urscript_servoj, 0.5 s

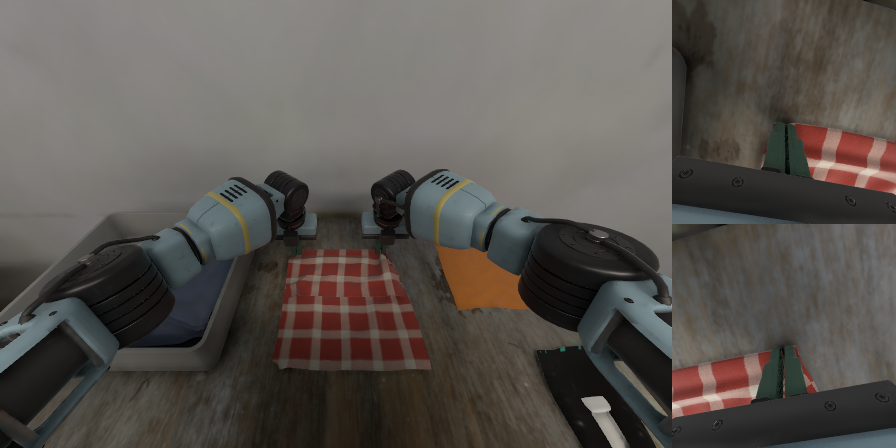R joints 112 9 -95 45 -98 71 -142, 699 -118 776, 18 0 -98, 0 -100 0, 5. L joints 105 7 -76 45 64 -80 37, 694 103 776, 17 0 -98, 0 -100 0, 2. Torso joints 358. Base. Head 0 40. Camera 215 0 1269, 77 0 -64, 0 -100 0
servoj([1.9533, 0.1517, -1.6588, 0.7782, -1.7099, 1.2448, -2.4818]) # right
rq_move(244) # right
servoj([1.8269, 0.1173, -1.3220, 0.7830, 1.1180, -1.3877, 0.6480]) # left
rq_move(251) # left
set_torso([0.358])
set_base([0.000, 0.000, 0.0000])
set_head([0.0004, 0.7004])

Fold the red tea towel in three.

servoj([1.9586, 0.1199, -1.6561, 0.7524, -1.7077, 1.2541, -2.4770]) # right
rq_move(242) # right
servoj([1.8414, 0.1137, -1.3136, 0.7948, 1.1186, -1.4112, 0.6631]) # left
rq_move(176) # left
set_base([0.000, 0.000, 0.0001])
set_head([0.0023, 0.7012])
